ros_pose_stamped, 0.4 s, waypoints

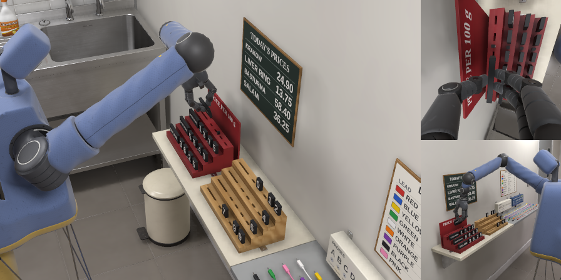R 785 97 222, 33 -3 -94, -94 8 -33, 7, tips 0 -15 175, 15 15 178, -15 14 178. Base. Camera -111 -1680 1449, 38 72 -58, 89 -46 1
pose: {position: {x: 0.7848, y: 0.0966, z: 0.2219}, orientation: {x: -0.668, y: 0.725, z: -0.123, w: 0.112}}
gripper: {position: 0.0070}
thumb: {thumb_x: 0.0000, thumb_y: -0.0149, thumb_z: 0.1755}
index: {index_x: 0.0152, index_y: 0.0147, index_z: 0.1775}
middle: {middle_x: -0.0152, middle_y: 0.0145, middle_z: 0.1780}
base: {forward: 0.0000, left: 0.0000, turn_left: 0.000}

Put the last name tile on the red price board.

pose: {position: {x: 0.8076, y: 0.1760, z: 0.2009}, orientation: {x: -0.668, y: 0.726, z: -0.119, w: 0.110}}
gripper: {position: 0.0000}
thumb: {thumb_x: 0.0000, thumb_y: -0.0038, thumb_z: 0.1712}
index: {index_x: 0.0152, index_y: 0.0039, index_z: 0.1731}
middle: {middle_x: -0.0152, middle_y: 0.0029, middle_z: 0.1734}
